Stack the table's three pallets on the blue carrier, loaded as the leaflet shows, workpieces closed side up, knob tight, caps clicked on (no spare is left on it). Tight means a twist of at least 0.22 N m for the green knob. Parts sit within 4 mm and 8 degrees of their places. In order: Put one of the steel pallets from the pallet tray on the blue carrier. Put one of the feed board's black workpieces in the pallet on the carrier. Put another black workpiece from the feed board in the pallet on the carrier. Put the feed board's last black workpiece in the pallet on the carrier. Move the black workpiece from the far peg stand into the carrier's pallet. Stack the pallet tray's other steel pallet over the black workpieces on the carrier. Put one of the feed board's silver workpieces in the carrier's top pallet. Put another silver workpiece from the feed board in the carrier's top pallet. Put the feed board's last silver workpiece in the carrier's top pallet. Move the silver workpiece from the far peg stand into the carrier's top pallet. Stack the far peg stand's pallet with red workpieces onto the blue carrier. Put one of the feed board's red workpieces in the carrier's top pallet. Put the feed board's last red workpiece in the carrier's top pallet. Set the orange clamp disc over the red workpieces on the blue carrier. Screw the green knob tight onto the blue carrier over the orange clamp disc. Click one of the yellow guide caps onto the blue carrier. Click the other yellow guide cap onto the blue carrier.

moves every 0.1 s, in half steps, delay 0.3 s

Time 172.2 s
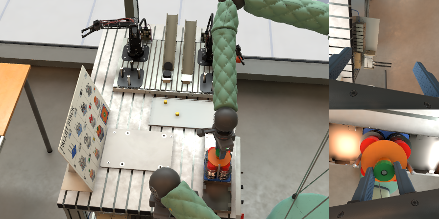C551 R554873501499600500494500600034e570773617 L501834413500600500479500402110e592790326

R503500500500606500500
R503498500500606500500e502532503
R503498500498606501500
R503498500498606501500e503530500
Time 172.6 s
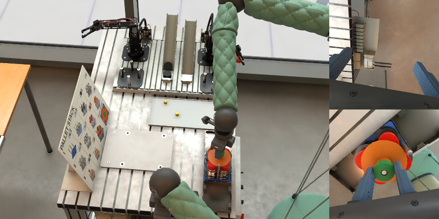C551 R554873501499600500558500581034e570776618 L500833413500600500479500402110e592790326

R503498500498610501500
R503498500498608501500
R503498500498606501500e505534504
R503498500498606501500
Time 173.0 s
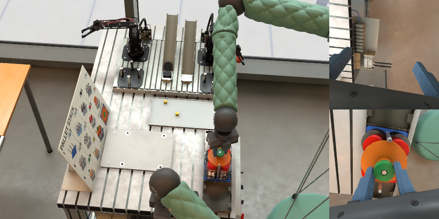C551 R554873500500600501598500517034e571781620 L500833413500600500479500402110e592790326

R503498500498606501500e504532499
R503498500498608501500
R503498500500606500500
R503498500500608500500e506540498
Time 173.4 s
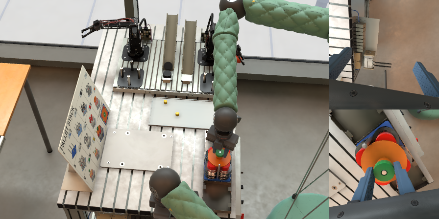C551 R554873500500600500576500435034e573789622 L500833413500600500479500402110e592790326

R503498500500604500500
R501498502500608500500e506534498
R501498502500608500500
R501498502500608500500
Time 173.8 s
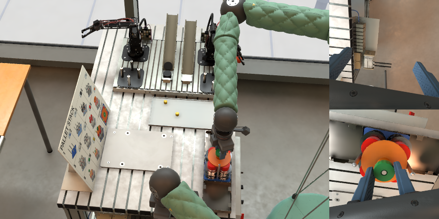C551 R554873500500600500519500402034e575794623 L500833413500600500479500402110e592790326

R501498502500606500500e508540497
R501498502500610500500
R501498502500586500500
R501498502500546500500
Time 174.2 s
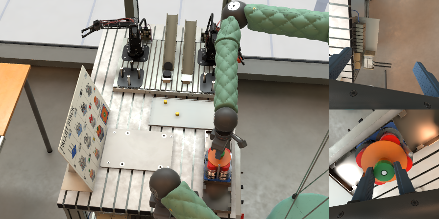C551 R554873500500600500438500422034e577803624 L500833413500600500479500402110e592790326

hold
hold
R501498502500504500514
R501498502501502502512
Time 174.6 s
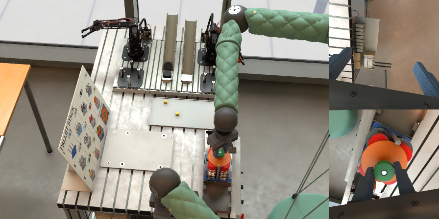C551 R554874500500600500413500450034e578807624 L500833413500600500479500402110e592790326

hold
R501498502500502500500
R504494502
R504480502e495488496
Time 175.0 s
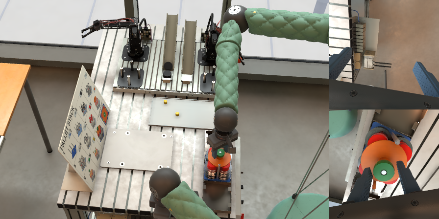C551 R554874500500600500413500451046e578807624 L500833413500600500479500402110e592790326

R501466507
R486460531500490500500
R471468561500480500482
R456482587500472500500
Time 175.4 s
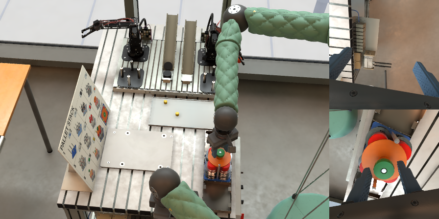C551 R554871501500600500413500452046e578806624 L500833413500600500479500402110e592790326

R451500597500466500500e534478557
R451514599500464500500e536480556
R451520597500464500500
R451528594500464500500
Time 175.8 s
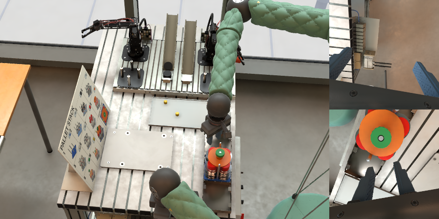C551 R545867517500600500423500436028e584799636 L500833413500600500479500402110e592790326

R453534590500464500500
R453538593501464502500
R454538594501466502500e527502528
R453538595500464500500e524500524
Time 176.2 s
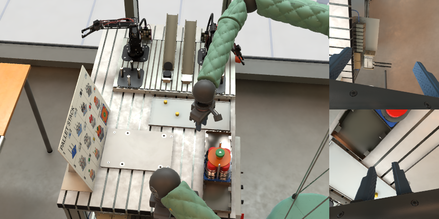C551 R534873536501600500443500418028e593797647 L500833413500600500479500402110e592790326

R451538597500464500500e520502520
R453540593500464503500e517506515
R456540587500466503500e512510509
R463546577500472500500e506516501
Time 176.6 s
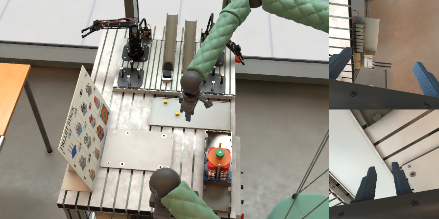C551 R524882556501600500467500406028e599797654 L500833413500600500479500402110e592790326

R472554562500478500500
R484550535501488502500
R495534514501496502500
R498514501
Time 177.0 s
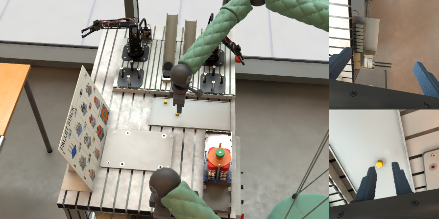C551 R516891571501600500485500401028e602798656 L500833413500600500479500402110e592790326

hold
hold
hold
R504508499
